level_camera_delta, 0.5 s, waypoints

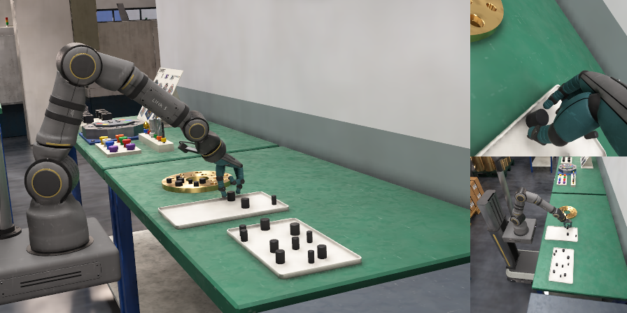R -33 412 1558, 1 100 0, 81 0 58, 19, tips 12 17 105, 13 61 106, 6 36 62. Base. Camera 441, -1 20 98, 100 5 0

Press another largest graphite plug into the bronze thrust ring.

R500500500500500500481t500510499i500492499m500500500
